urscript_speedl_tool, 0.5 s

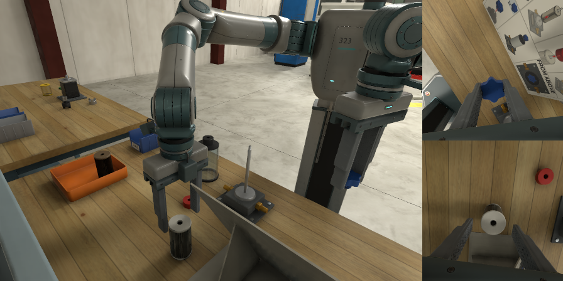R -62 411 419, 0 100 0, 73 0 68, 78. L 268 276 386, 0 100 0, -90 0 -44, 40. Base. Camera 536, 1 46 89, 100 -2 0

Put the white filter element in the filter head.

speedl(in_tool([0.002, 0.001, 0.090, 0.00, 0.00, 0.00]), a=5) # right
rq_move(100) # right
speedl(in_tool([0.000, 0.000, 0.000, 0.00, 0.00, 0.00]), a=5) # left
rq_move(194) # left
set_base([0.000, 0.000, 0.000])
